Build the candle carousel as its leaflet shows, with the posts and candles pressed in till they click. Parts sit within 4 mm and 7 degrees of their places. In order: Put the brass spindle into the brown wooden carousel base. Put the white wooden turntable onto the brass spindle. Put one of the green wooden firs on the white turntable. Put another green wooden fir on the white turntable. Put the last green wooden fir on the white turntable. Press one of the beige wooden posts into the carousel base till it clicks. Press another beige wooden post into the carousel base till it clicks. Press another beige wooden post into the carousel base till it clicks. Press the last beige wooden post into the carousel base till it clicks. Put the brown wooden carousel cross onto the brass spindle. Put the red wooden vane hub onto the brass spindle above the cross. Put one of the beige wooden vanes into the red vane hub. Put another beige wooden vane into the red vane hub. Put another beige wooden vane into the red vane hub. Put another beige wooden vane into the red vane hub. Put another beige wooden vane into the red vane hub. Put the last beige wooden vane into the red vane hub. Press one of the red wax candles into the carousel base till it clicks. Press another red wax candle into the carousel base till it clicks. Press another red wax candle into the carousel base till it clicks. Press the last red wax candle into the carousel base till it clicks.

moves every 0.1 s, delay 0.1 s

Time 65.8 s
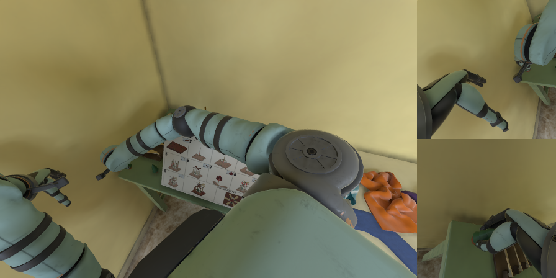C551 R411646330500600501443499582017t512524604i520554606m505555605e491570322 L404602283500600501565501424080t513510603i518411604m503410605e441615229 E459549

R518466532e520476525
R522471538e525480525
R526475542500501500500e528482523
R529479543e530485521
R530483542500501500500e530488518
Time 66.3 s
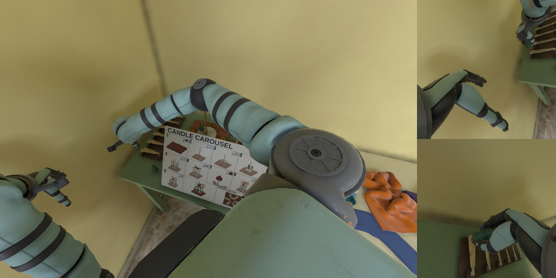C551 R420631347500600501443499582017t512524604i520554606m505555605e503557336 L404602283500600501565501424080t513510603i518411604m503410605e441615229 E459549

R531487541500502500500e529491515
R533488540501503499500e528491512
R534488540501503499500t501503500i500496499m500498500e528490510
R535489539501503500500
R537490538501503500500
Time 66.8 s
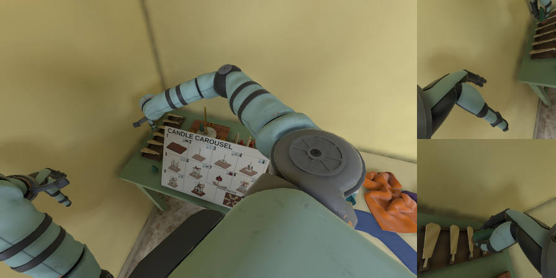C551 R438624370500600502447498585017t512524604i520554606m505554605e520551344 L404602283500600500566501424080t513510603i518411604m503410605e440615228 E459549

R538490536501503500500
R539491533501503500500
R540492531501503500500
R541492530501503500500
R542493527500503500500e525493501
